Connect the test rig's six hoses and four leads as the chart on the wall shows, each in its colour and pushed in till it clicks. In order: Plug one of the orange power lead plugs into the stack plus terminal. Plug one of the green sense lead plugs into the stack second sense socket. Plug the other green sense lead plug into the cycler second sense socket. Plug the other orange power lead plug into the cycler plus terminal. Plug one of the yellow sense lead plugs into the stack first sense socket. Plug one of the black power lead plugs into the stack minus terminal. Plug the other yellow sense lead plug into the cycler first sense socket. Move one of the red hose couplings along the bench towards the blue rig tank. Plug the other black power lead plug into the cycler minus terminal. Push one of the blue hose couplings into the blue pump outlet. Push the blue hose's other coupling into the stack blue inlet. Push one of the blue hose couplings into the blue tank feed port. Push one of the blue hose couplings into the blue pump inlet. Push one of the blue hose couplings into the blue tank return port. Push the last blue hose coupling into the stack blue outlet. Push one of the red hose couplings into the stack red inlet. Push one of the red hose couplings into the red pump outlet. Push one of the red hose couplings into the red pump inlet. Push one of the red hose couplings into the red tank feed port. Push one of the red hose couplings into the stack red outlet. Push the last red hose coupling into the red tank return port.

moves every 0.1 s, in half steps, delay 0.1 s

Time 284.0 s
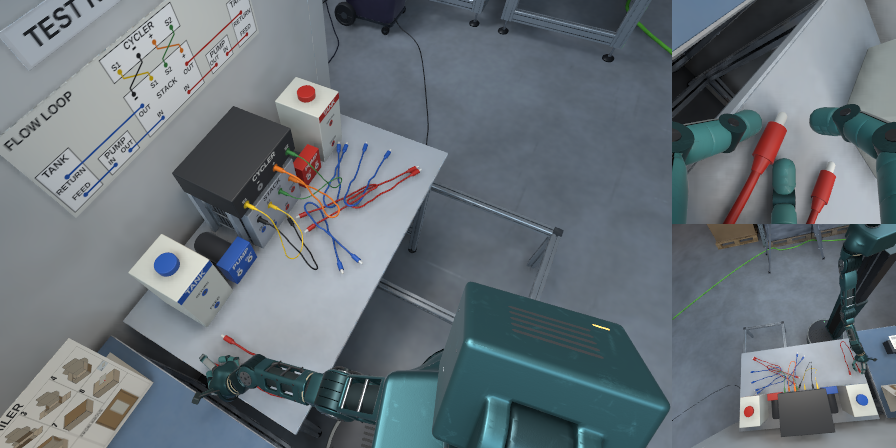C560 R390802306435559547527460587042t500471652i526515652m475515652e487729276

R502444501t500499500m500500501
R502444501t500502499
R502452501m502499500
R499468502t500502500
hold
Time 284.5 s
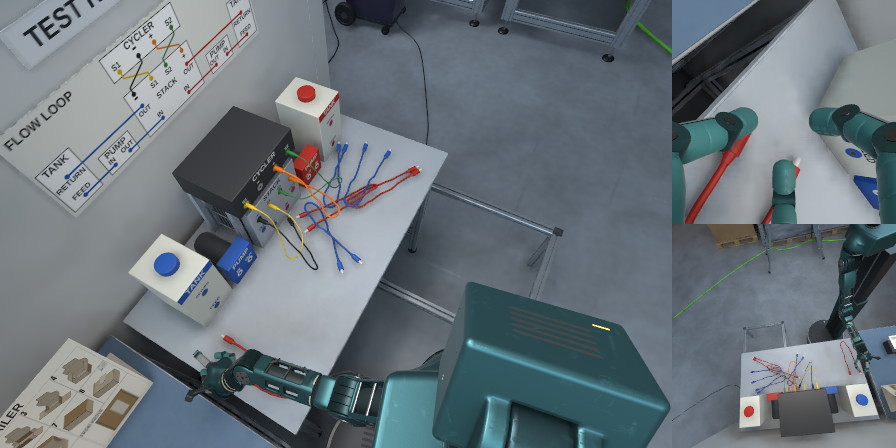C560 R391789306435559547527460588044t500470652i526515652m474515653e494733274

hold
R500500500
hold
R506498500504498500500
R516496502514490497500
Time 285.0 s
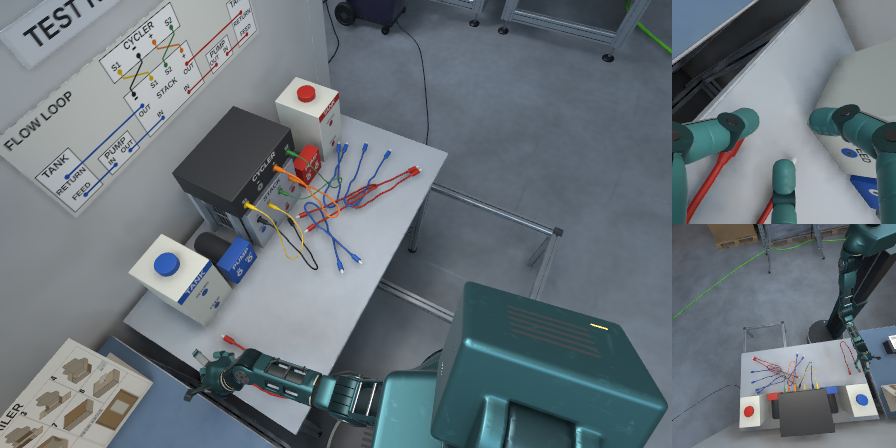C560 R391788306435559547527459587043t500471653i526515652m474515653e494733274

R530496505527480495500t500505500i497498501m505497500
R546496509538470495500i492495501
R555494512545466493500t500505500i492495500m505497500
R559492513548464492500t500505500i495497500m505497500
R562492512547462488500t500505500i497498500m504497500
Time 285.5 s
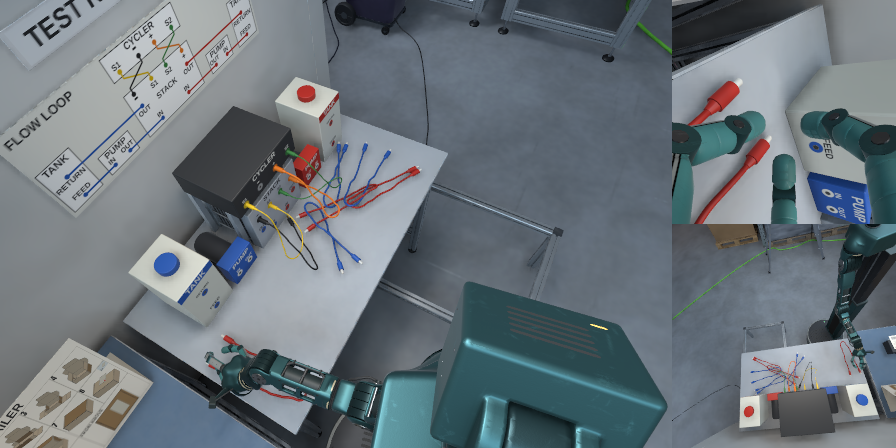C560 R401786308426548548505434575030t500476653i519511653m479512653e504737272

R561494514548462486500t500506497i491495496m509495496
R561494514547462483500t500502500i499499500m502499500
R563494515545462483500
R564492517544462480500
R566492518543462476500m499501500
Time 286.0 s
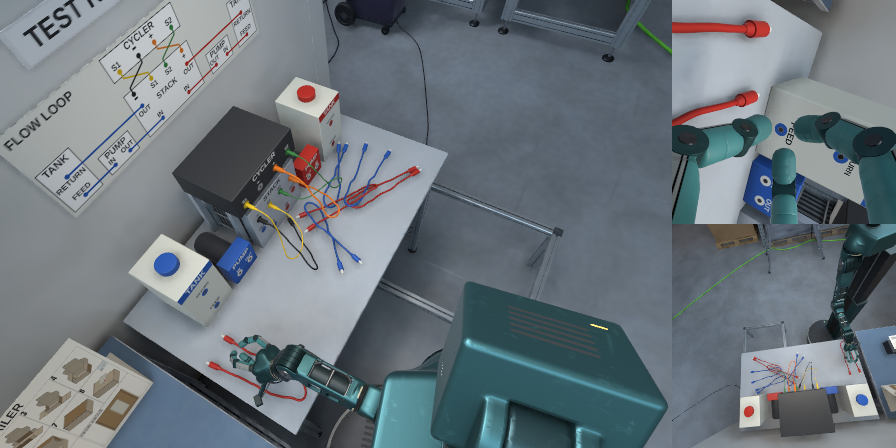C560 R417784312416540537474411537021t500481652i516509652m484509652e518741268

R566490518542464473500
R566490518541464470500
R568490519538464467500
R570488519535464464500
R571486520532466461500
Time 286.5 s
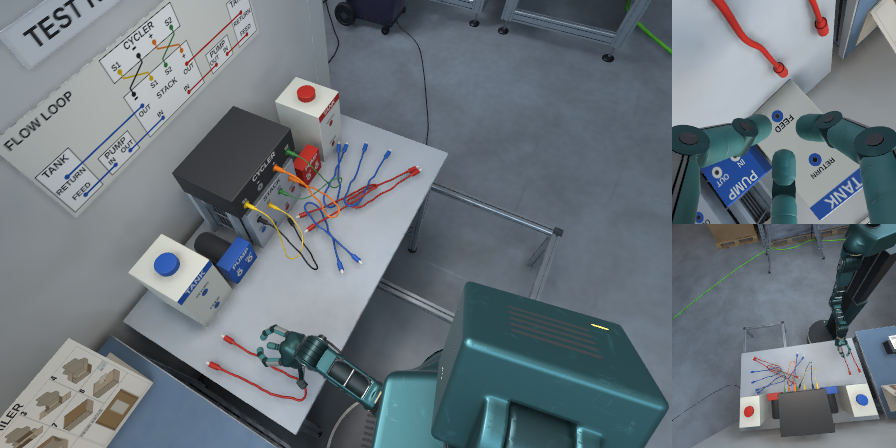C560 R435782316418552525445417491022t500481653i517510653m483510652e527742264

R573486521531466456500
R573486523528468453500
R573486523523470451500
R574484525517472449500
R576482526511474447500
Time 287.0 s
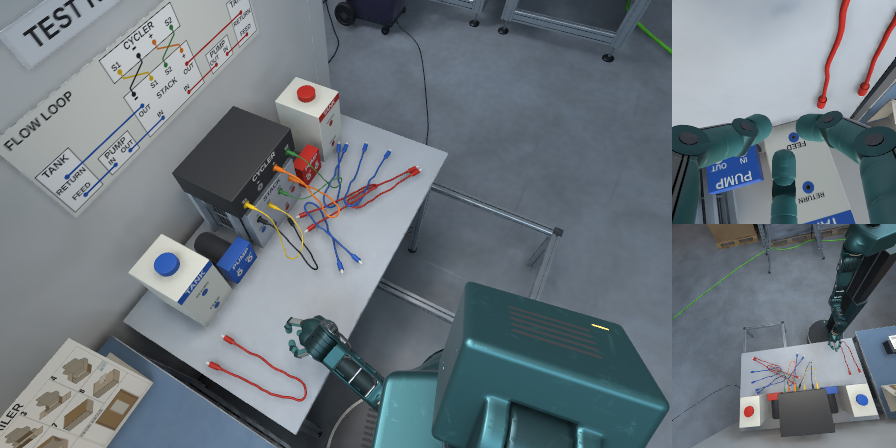C560 R455779322438577518426451454022t500481653i517510653m483510652e529742264

R568484523507480452500
R553488518506486462500
R534492511503490474500
R515496506503496486500
hold
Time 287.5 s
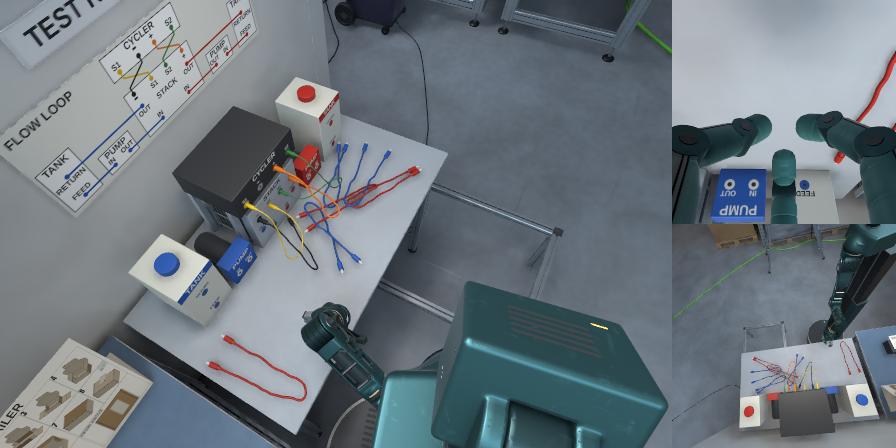C560 R471776326465592515422480441022t500481653i517510653m483510652e525742267

hold
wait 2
R500498500
R500490500e500490500
R500474500e500474500
R500460500e500460500
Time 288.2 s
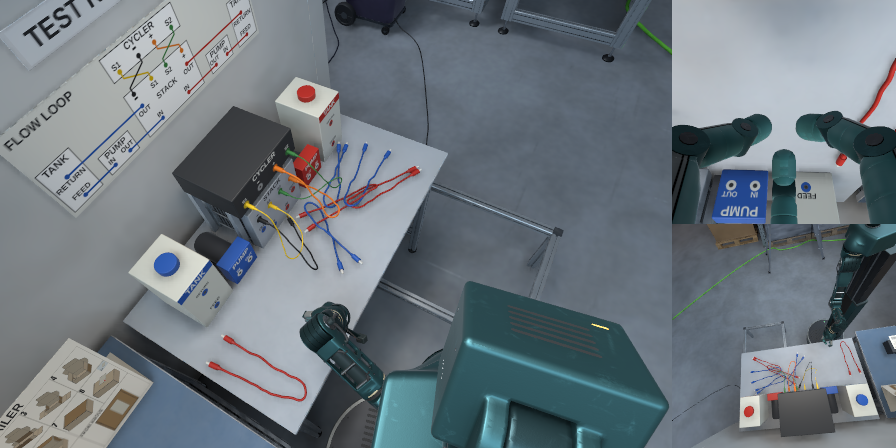C560 R471775326466593516421481441022t500481653i517510653m483510652e524741267

R500456500e500456500
R500460500e500458500
R500474500e500470500
hold
R501500498
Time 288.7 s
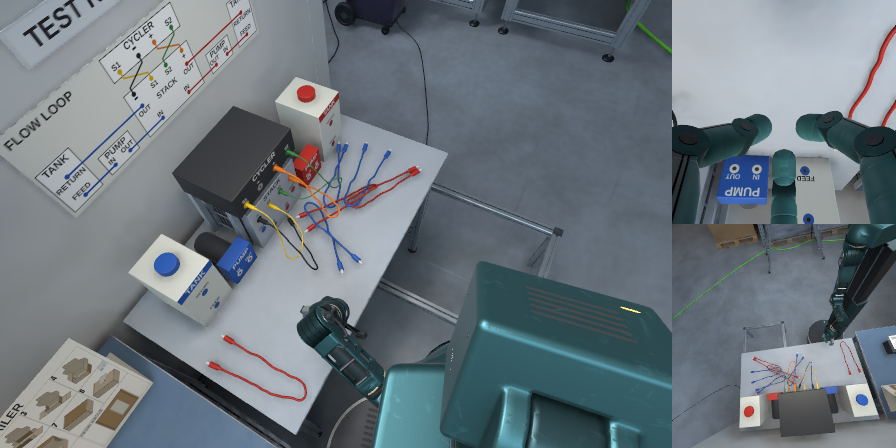C560 R471766326466593516421481441022t500481653i517510653m483510652e524731267

hold
hold
hold
B507500500
B521500500
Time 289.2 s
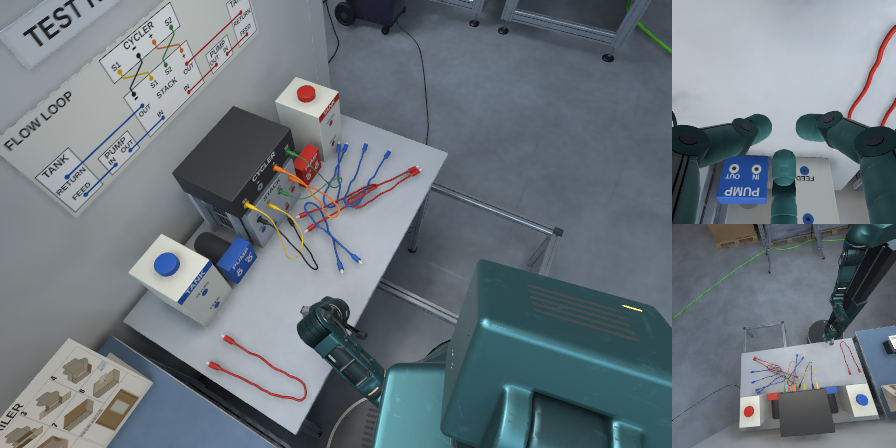C560 R471766326466593516421481441022t500481653i517510653m483510652e525731267

B537500499
B549500499
B556500499
B557500499
B551500499
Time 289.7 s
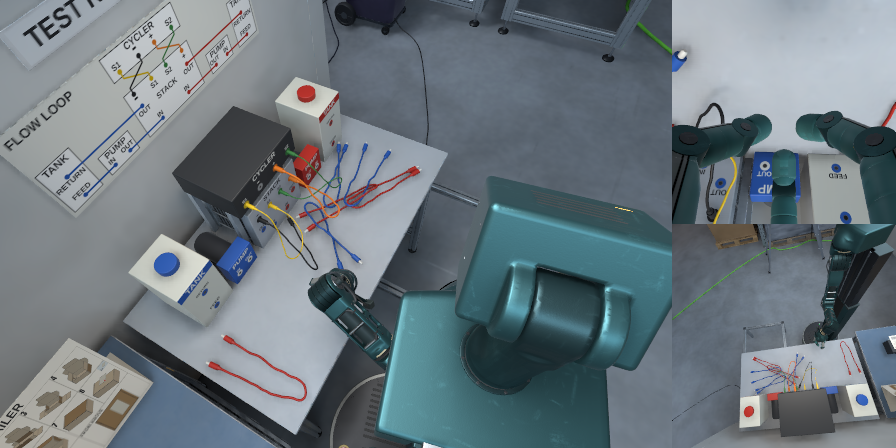C560 R477766349466593516421481441022t500481653i517510653m483510652e529731286

B540500499
B525500500
hold
hold
hold
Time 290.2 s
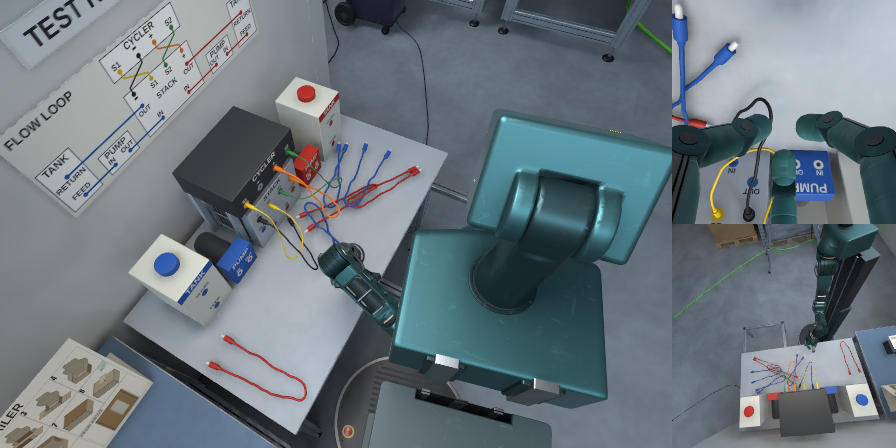C560 R480766363466593516421481441022t500481653i517510653m483510652e534731303

hold
hold
hold
hold
hold
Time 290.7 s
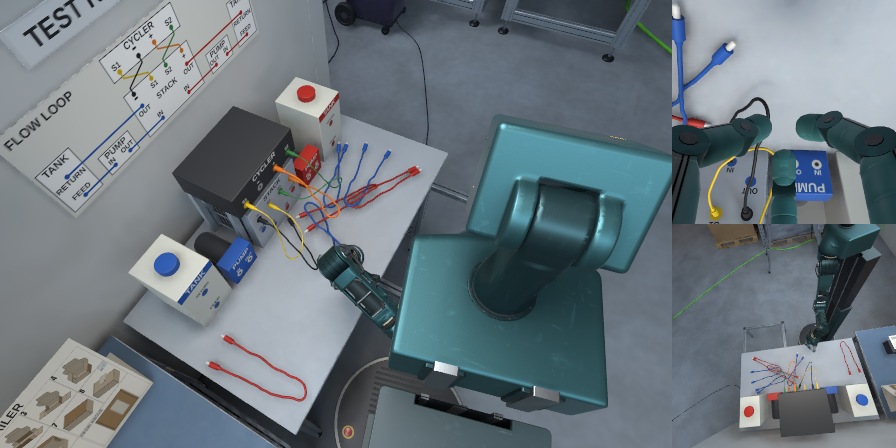C560 R480766363466593516421481441022t500481653i517510653m483510652e534731303

hold
R494506521
R490512550
R487518570
R483522575
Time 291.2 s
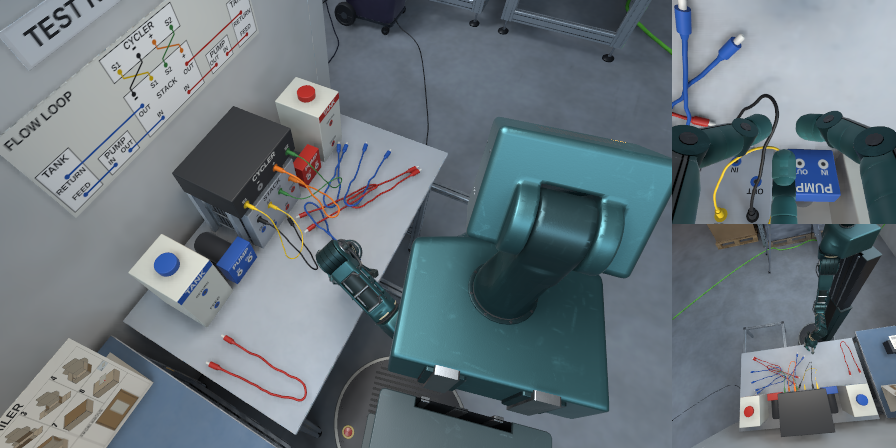C560 R479767368466593516421481441022t500481653i517510653m483510652e532730305

R481522574
R483518568
R488514555
R492512540
R496506522
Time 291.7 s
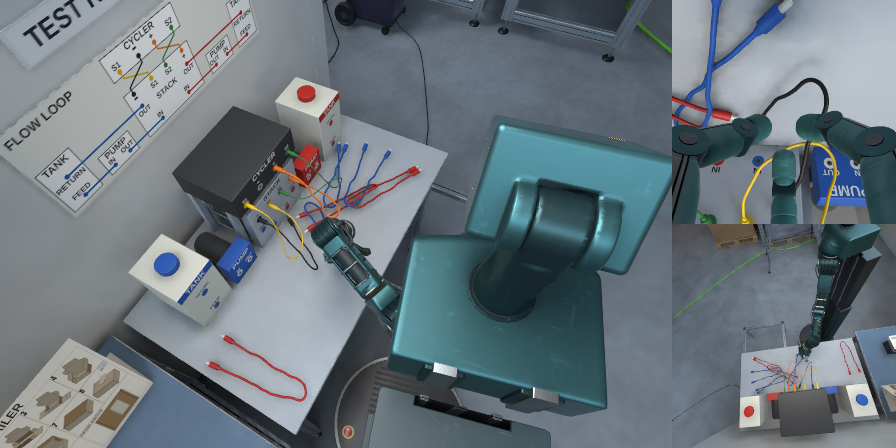C560 R475772386466593516421481441022t500481653i517510653m483510652e523727317

hold
hold
hold
hold
hold
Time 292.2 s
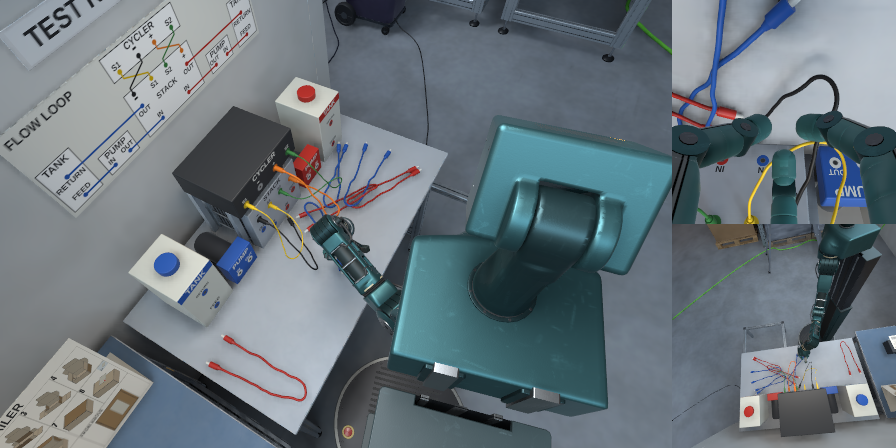C560 R474773388466593516421481441022t500481653i517510653m483510652e522727318

R492518505501498503500
R486538510504494508500t500499500i501501500m499501500
R480552514505492510500
R477556517505492510500
R473552520504494508500
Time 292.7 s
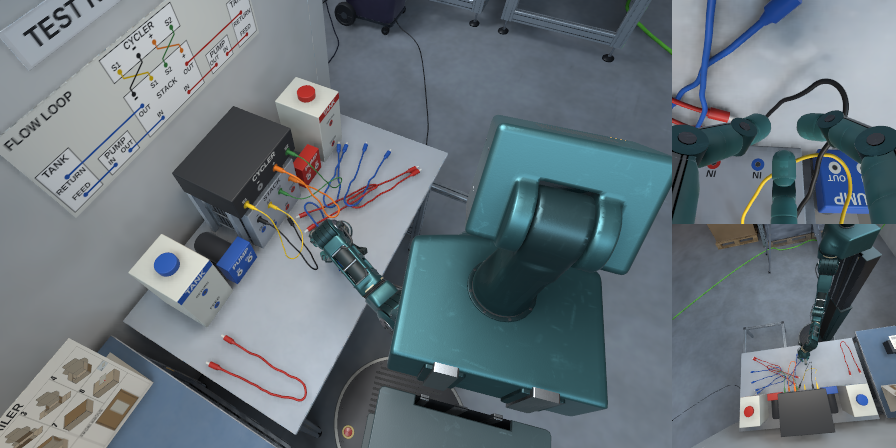C560 R471781390461590517425479437024t500480653i517510653m483510652e523727318

R472546519502496507500
R470540519502498505500
R470534517
R472528517
R478522513
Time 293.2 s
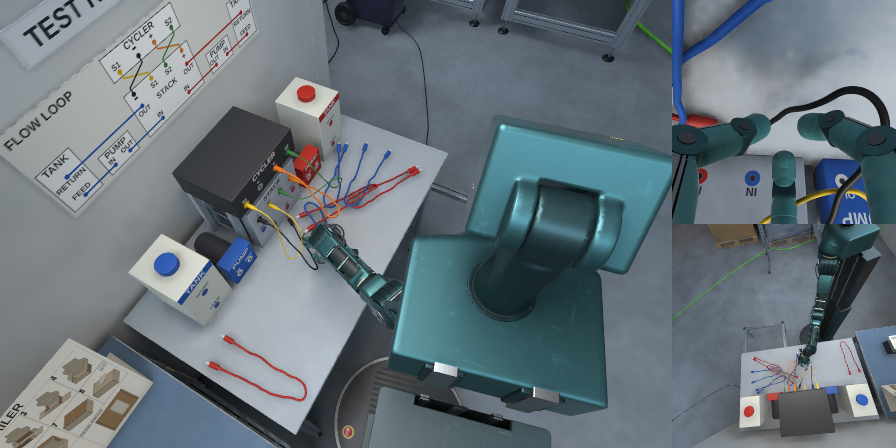C560 R463792395456588517428476435024t500480653i518510653m482510652e518724324

R488514508
hold
hold
hold
hold
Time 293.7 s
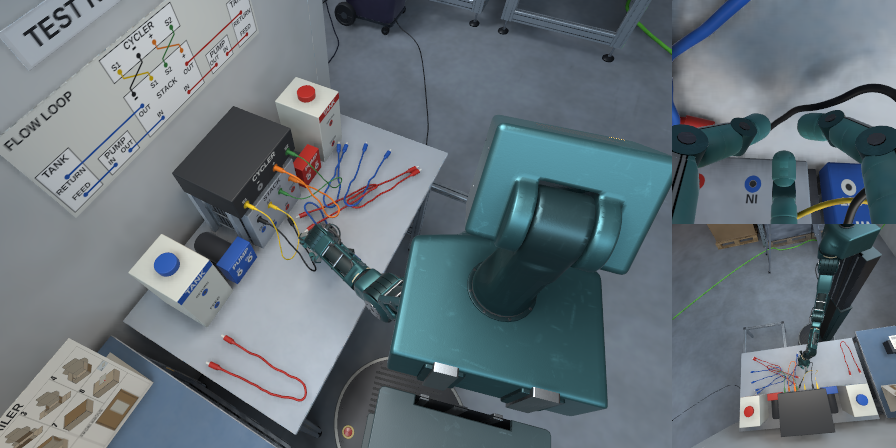C560 R461795396456588517428477435024t500480653i518510653m482510652e515722327

hold
hold
hold
R488508504496508492500
R476516506493516485500
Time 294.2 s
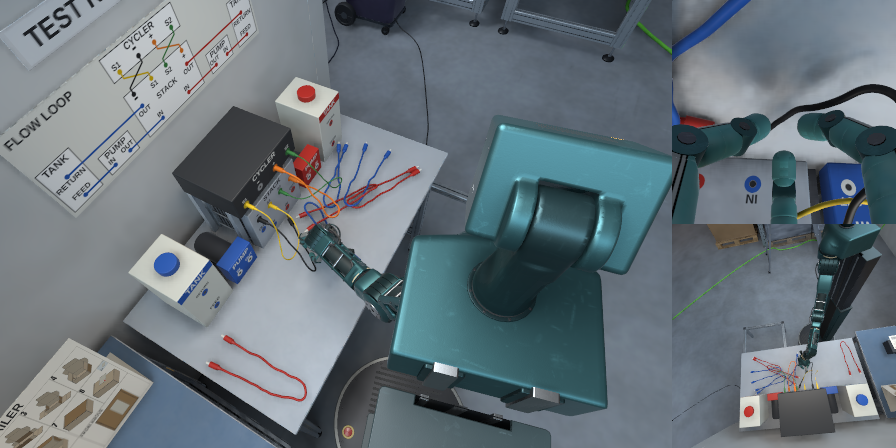C560 R461795396457589517427477436024t500480653i518510653m482510652e515722327

R474518507493518485500
R480520508494514487500
R485518507495510490500
R490514505496506492500
Re449430545
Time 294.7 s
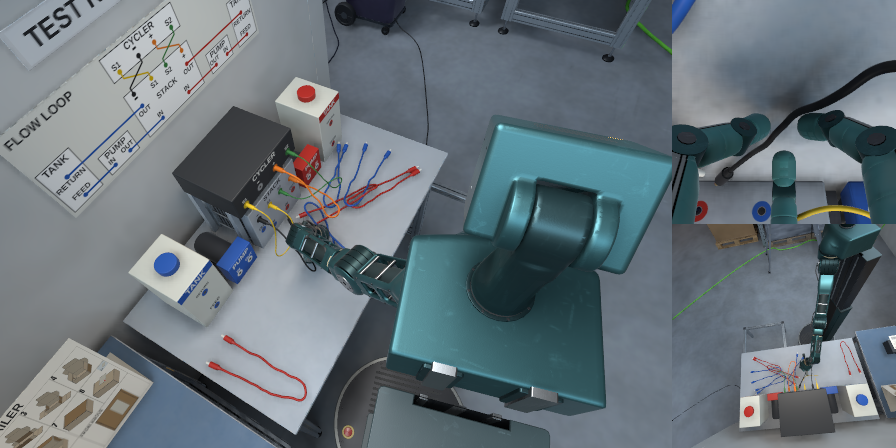C560 R455800398469594517417483446024t500480653i518510653m482510652e499709338

R501502496
hold
R503500499500500500500
R503500499e502500501
hold
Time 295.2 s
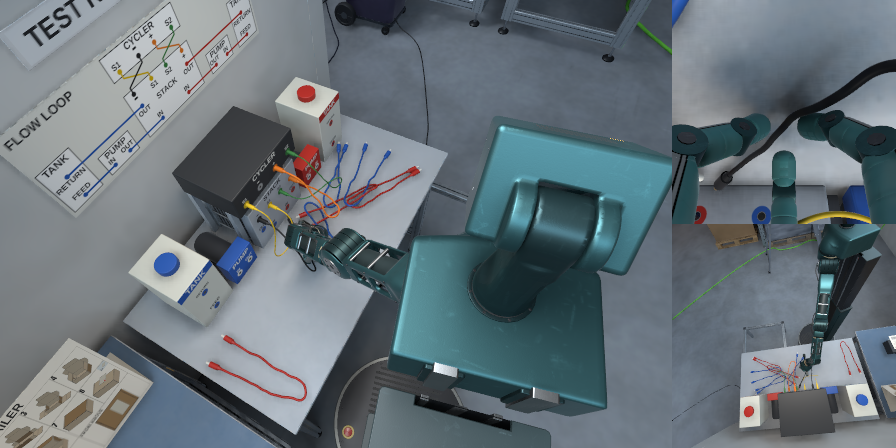C560 R455801398470594517417483447024t500480653i518510653m482510652e493700344

hold
Re493490506
Re487480512
Re486478516
Re489484513
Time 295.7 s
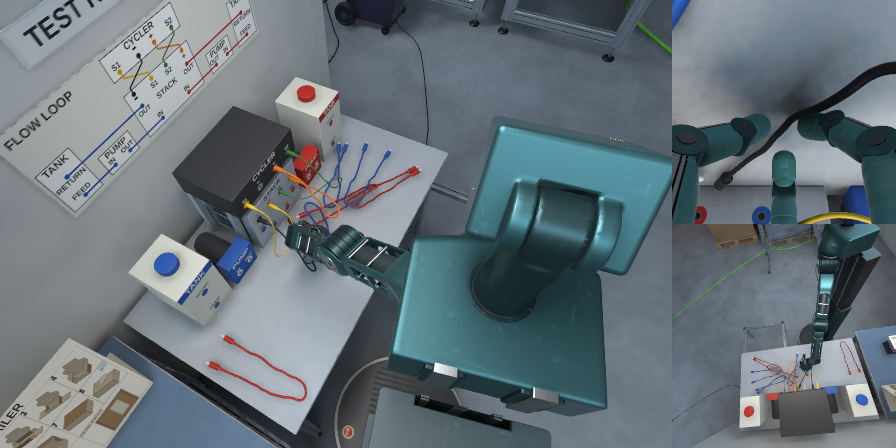C560 R455801398470594517417483447024t500480653i518510653m482510652e492698345

R499500502e493494506
hold
hold
hold
hold
R500502500
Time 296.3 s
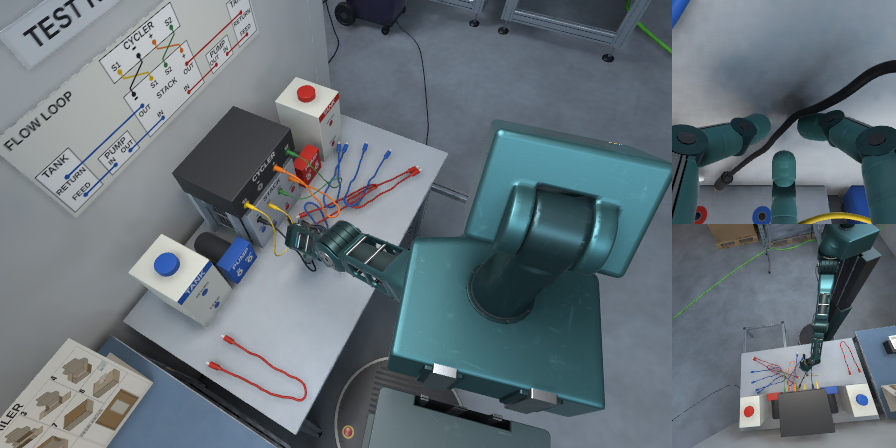C560 R455801398470594517417483447024t500480653i518510653m482510652e490696347

R500506500e500506500
R501508498e497504503
R500506500e497502503
Re500502500
hold
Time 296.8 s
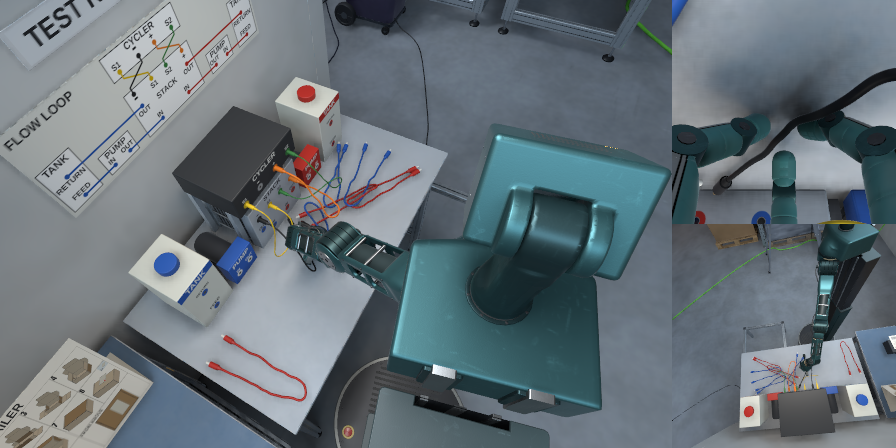C560 R455802398470594517417483447024t500480653i518510653m482510652e490697347

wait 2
Rt500505500i495497500m504498500
hold
Rt500505500i495497500m504498500
Rt500505500i495497500m504498500
Rt500505500i495497500m504498500
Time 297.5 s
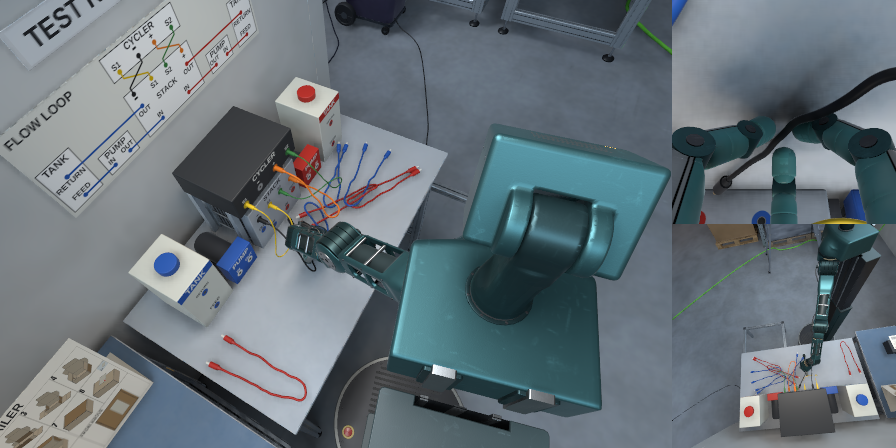C560 R455802398470594517417483447015t500484653i513508653m486508652e490697347

Rt500505500i495497500m504498500
Rt500506500i494496499m504497500
Rt500507499i493496499m505497500
Rt500508498i494497498m506497499
Rt500503498i497498498m507496499
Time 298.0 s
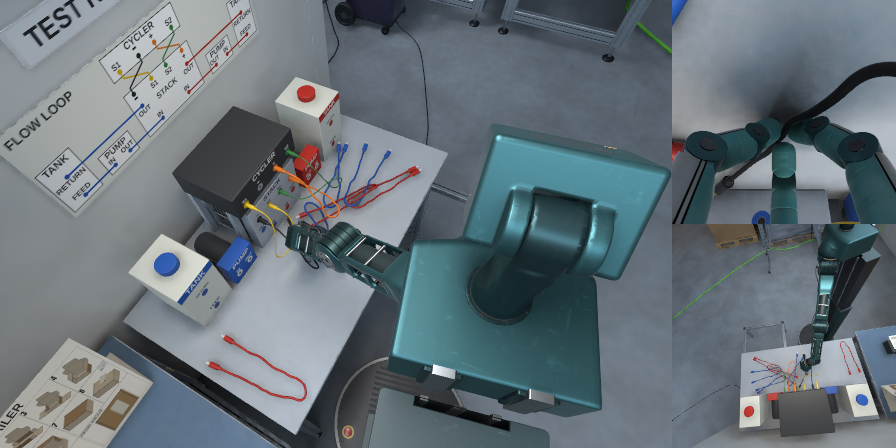C560 R455802398470594517417483447007t500489654i510506655m489506654e490697347

Rm508495498
Rt500506497i495497497m505497497
Rt500511495i489494494m510494493
Rt500516492i483490490m515491489
Rt500519491i479488487m520489487
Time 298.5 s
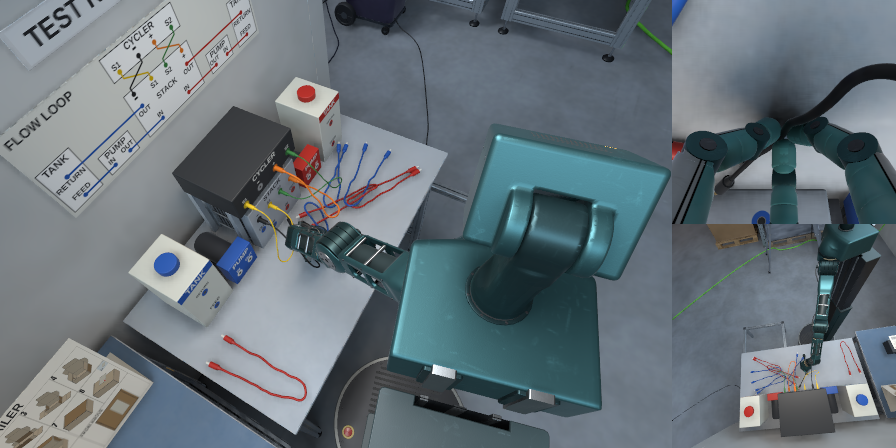C560 R455802398470594517417483447005t500488654i509505654m491505654e490697347

hold
Rm519489487
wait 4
R502502501500502500500
R503502503503504499500
R505504504503504499500
R504504501503504499500e519536477
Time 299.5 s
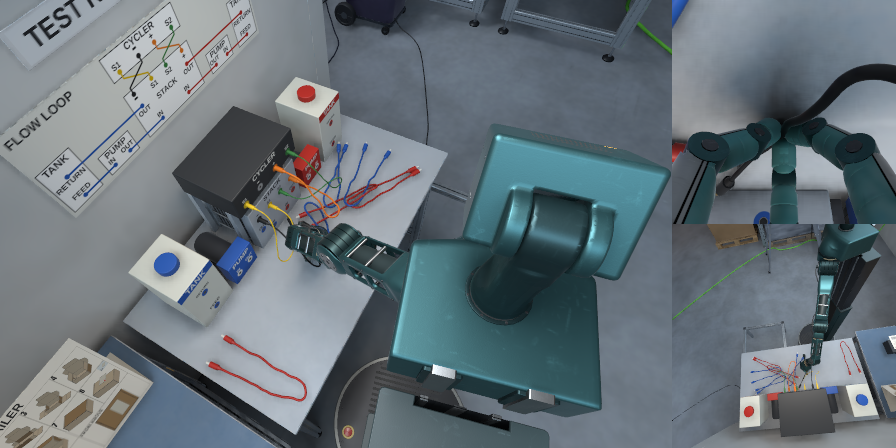C560 R455802399471594518416484448004t500489654i508505654m492505654e491699346

R506502500503506499500e525544473
R510500497503508499500e526546469
R513498494503508499500
R515496488501508498500
R517494483500508500500
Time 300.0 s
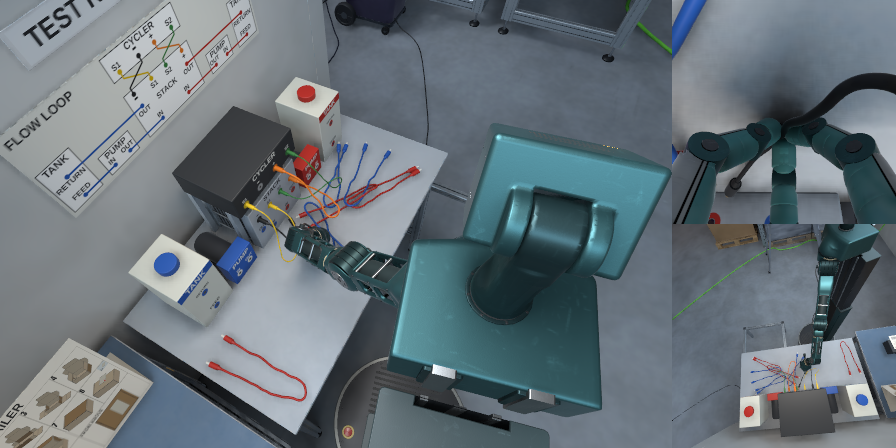C560 R457803398473594521413486453004t500489654i508505654m492505654e497709340

R518490479500508500500
R520488475499508502500
R519486473499506502500
R521486472497506501500
R519486473497504501500
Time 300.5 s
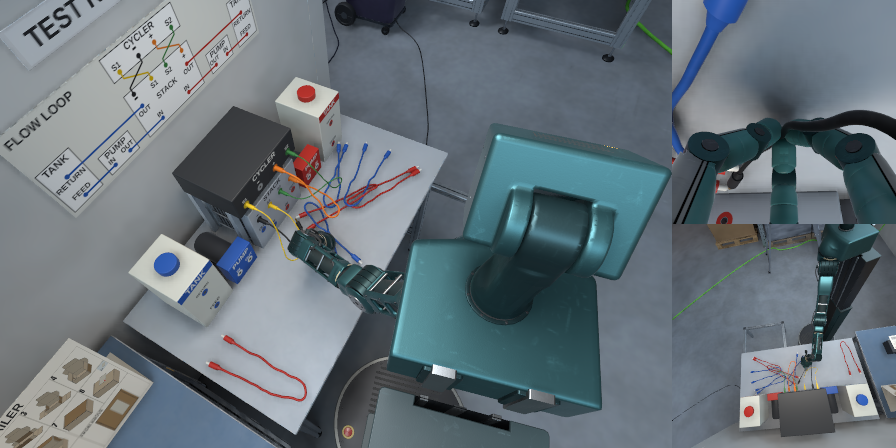C560 R462800393474594523410485459003t500489654i508505654m492505654e506720330

R515486476497504503500t500519490
R515490478
R512492485497502501500
R508496490
R504498495
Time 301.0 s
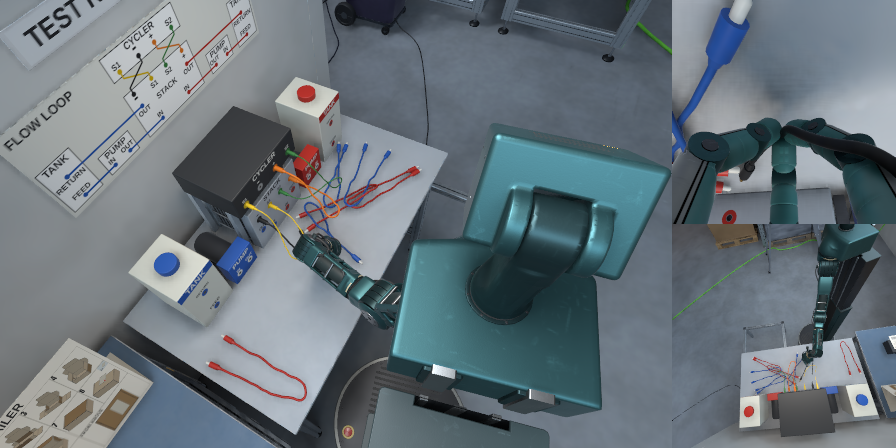C560 R466797387473594522409483462002t500489655i508504654m494504652e512725324

hold
hold
hold
hold
hold
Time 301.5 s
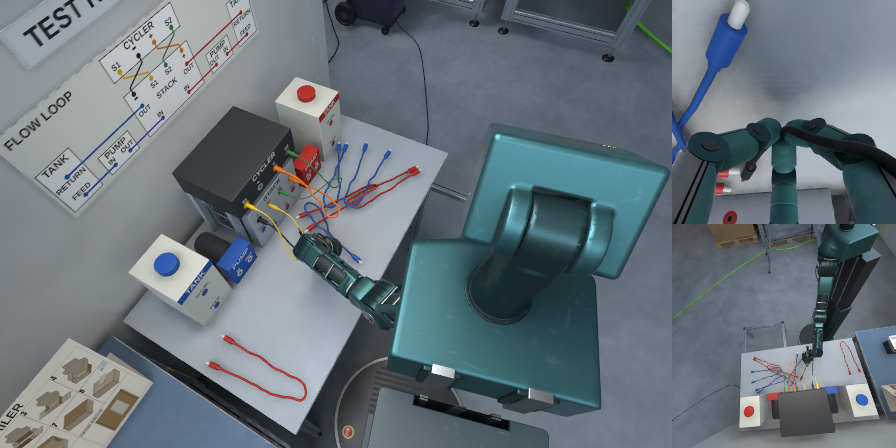C560 R467796386474594521409483463002t500489655i508504654m494504652e513725323

hold
hold
R502494488498512506500
R505488476491524512500t500521488i478487484m519489486
R506482462488538521500t500522488i477487484m520489486
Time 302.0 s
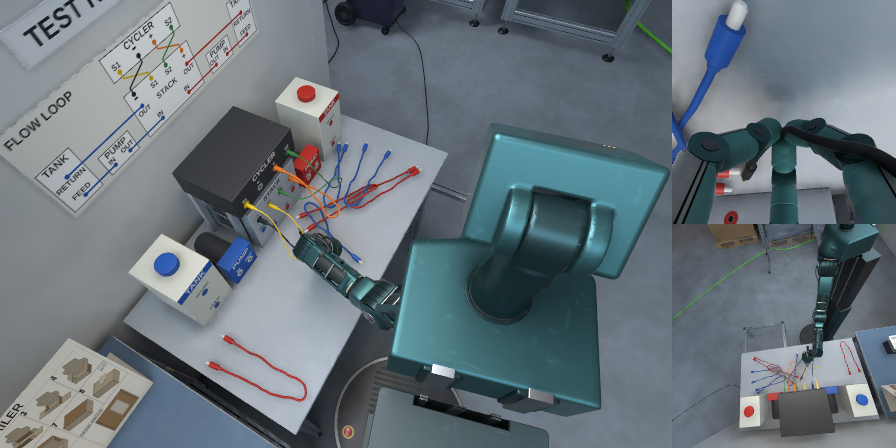C560 R467796386473594521408481466002t500489655i508504654m494504652e513725323

R509480454488548527500
R509478446489552530500
R512476445492552533500m520489486
R513476443496552535500
R512478438500552534500
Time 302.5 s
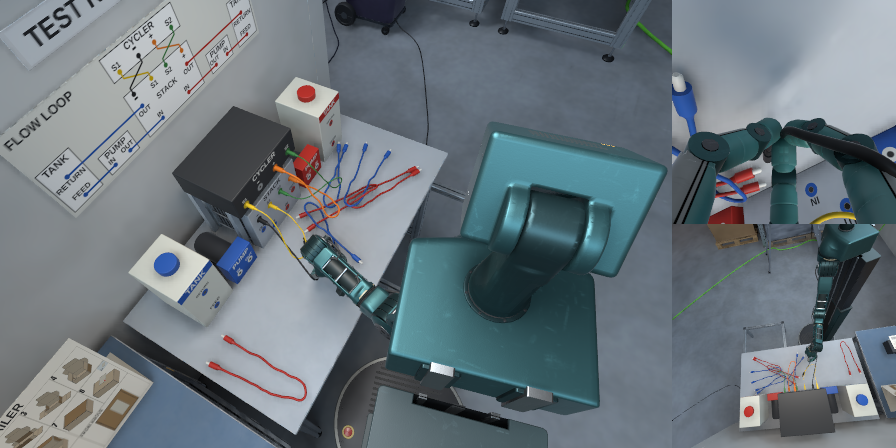C560 R467790375462589526410458509001t500489655i507504653m494503652e521730316

R508476437500554530500
R504474437498556527500
R494470442492554522500
R486468446484552520500
R480464450480552520500
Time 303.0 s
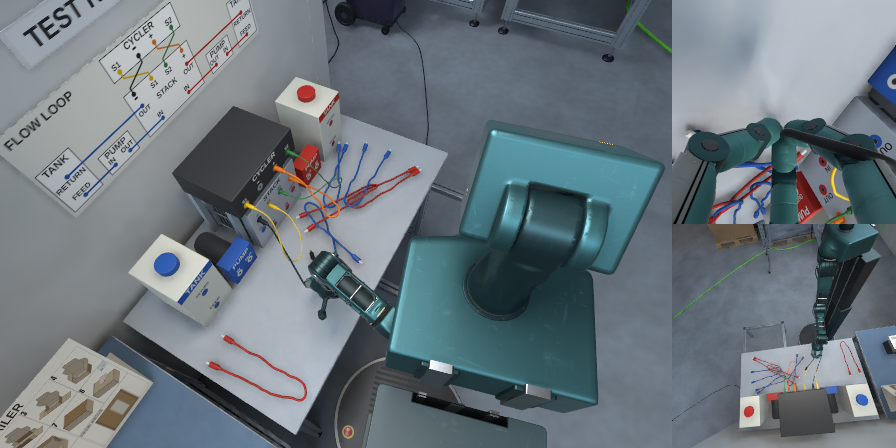C560 R466783364461580545439441553001t500489655i507504653m495503652e530733306

R476462455480552520500
R473462458484552520500
R468464460489554519500
R463466463494558515500
R457468471497562509500
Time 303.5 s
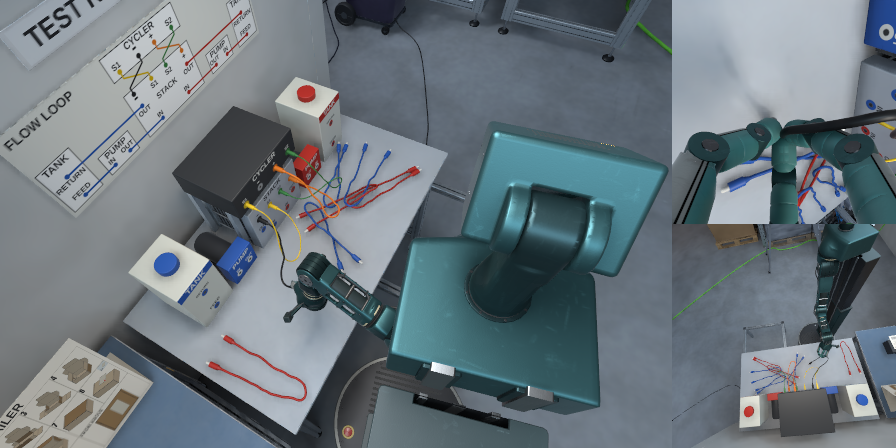C560 R459774354472583548484447583001t500489655i507504654m495503652e526732307

R451470476498564506500
R452474480497562503500
R453478483490560503500
R454482485482560504500
R457490490472556507500
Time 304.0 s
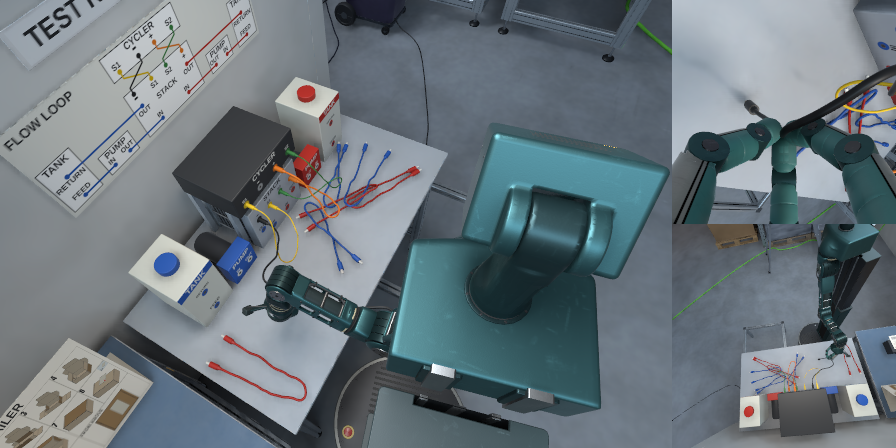C560 R448766348498585553533450580001t500489654i508504654m495503652e514729308

R458496497464552510500
R461504501461550513500
R463510503461548513500
R466520505465550513500
R470528506469554508500
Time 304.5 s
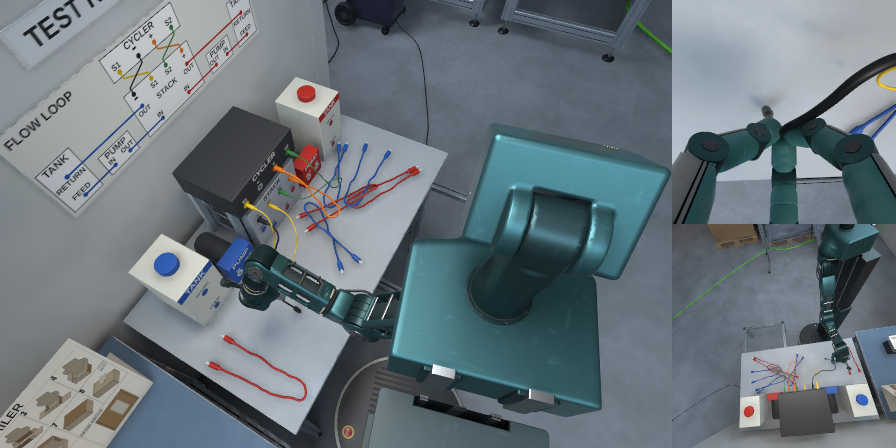C560 R438767346510597522572477565001t500489654i507504654m495503652e502722317

R478542509474558501500
R482554513481556495500
R494564515485548494500
R503566516489540496500
R512564515494528498500
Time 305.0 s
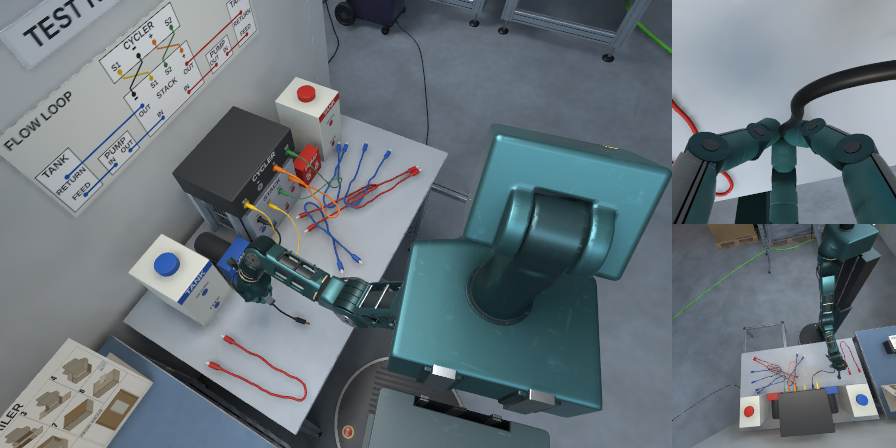C560 R432779348515599494596487526001t500489654i507504653m495503652e498718323

R517556513498518499500
R519552511501512503500
R519550513501510503500
R517544513502508501500
R513536511500508500500
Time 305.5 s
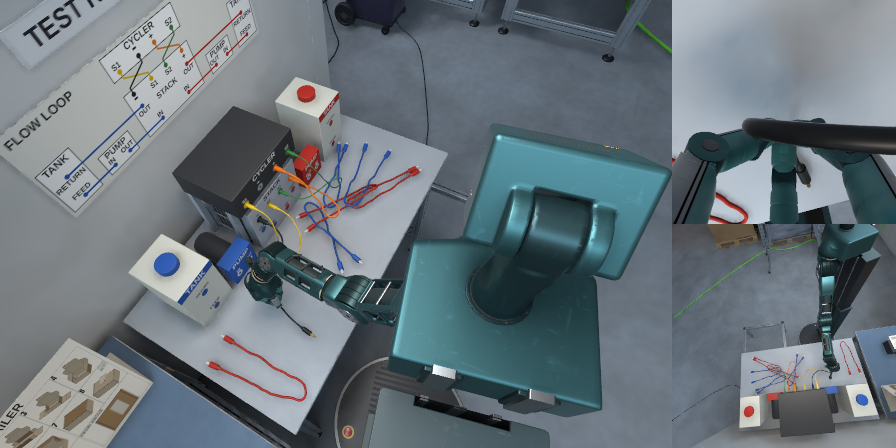C560 R436794351514598488599487509001t500489654i507504653m495503652e499718325

R509522505
R504508501502502501500
R500500500
hold
R500500500500500500500
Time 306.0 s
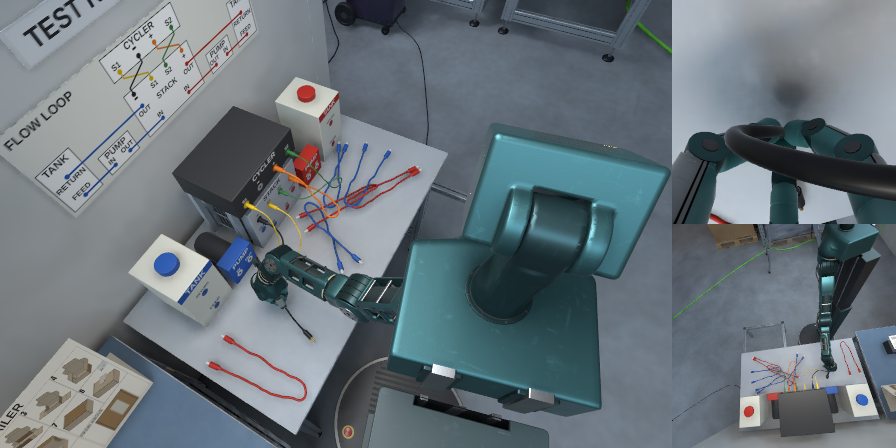C560 R438799353513598488599487505001t500489654i507504653m495503652e499718325

R500500500
hold
hold
hold
Rm519489486
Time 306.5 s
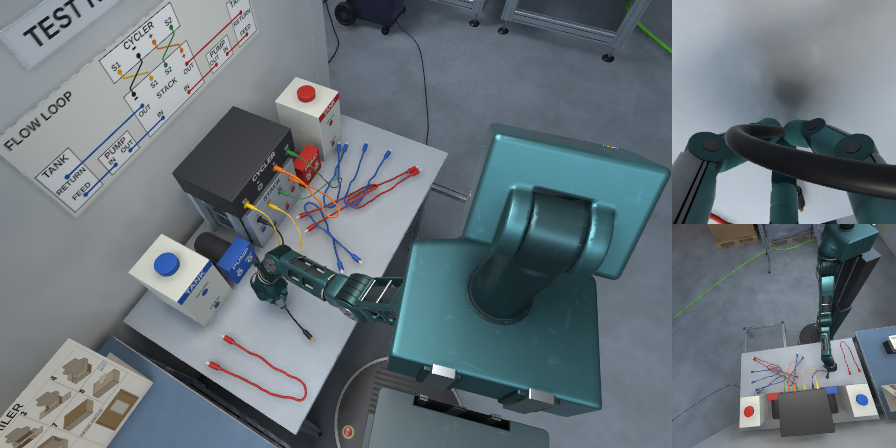C560 R438799353514598488599487505001t500489655i507504653m495503652e499718325

Rt500516490i483490487m514492489
Rt500503495i497498495m500500496
Rt500492498i509505499m489506500
Rt500489499i512507500m486508501
Rt500489500i513507501m485509503
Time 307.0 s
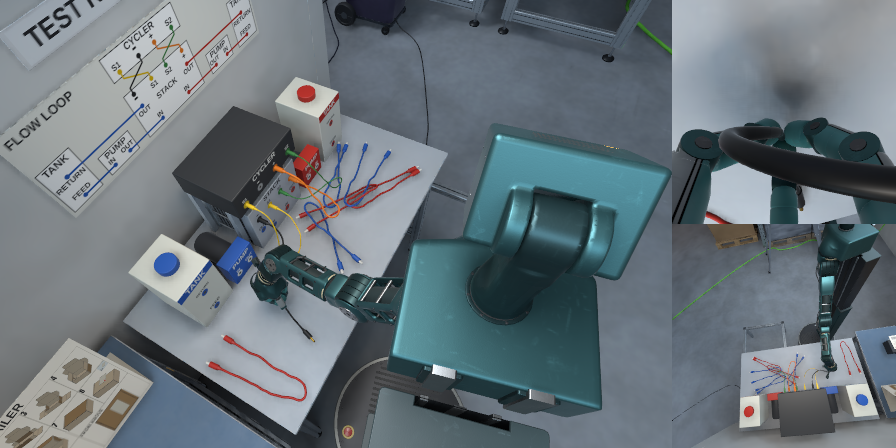C560 R438799353514598488599487505005t500487652i509505651m493504650e499718325

Rt500495500i506504501m492505502
Rt500499500m498501501
Rt500501500
hold
hold
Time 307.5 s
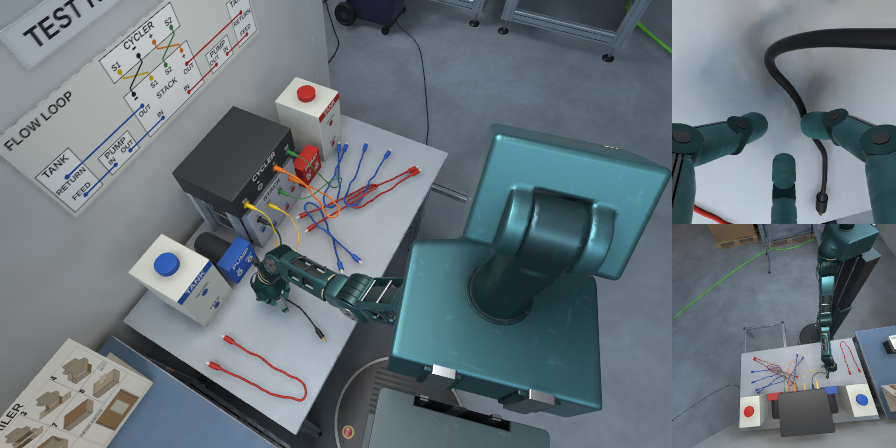C560 R438799353513598488599487505029t500477652i520511653m480512653e499718325

hold
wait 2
R500498500
R502484494
R507464488i499500500
R511448481
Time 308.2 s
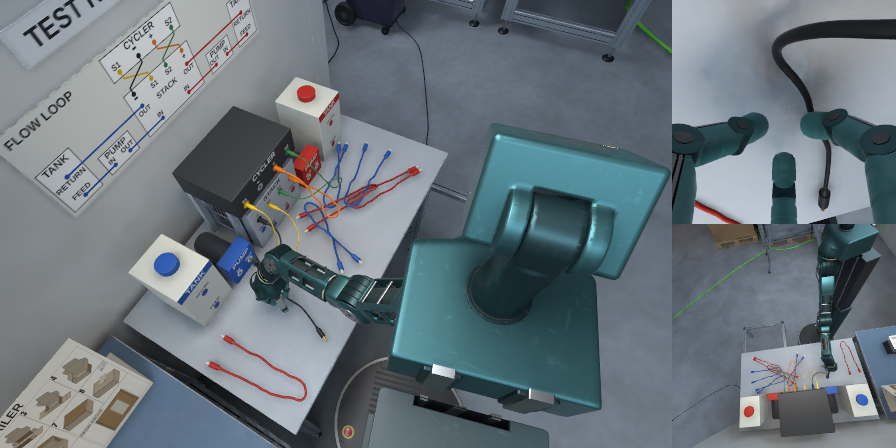C560 R438796352513598488599487505028t500478652i520511653m481511653e500719325

R513442477
R513440477
R510440478
R510446480
R508454484
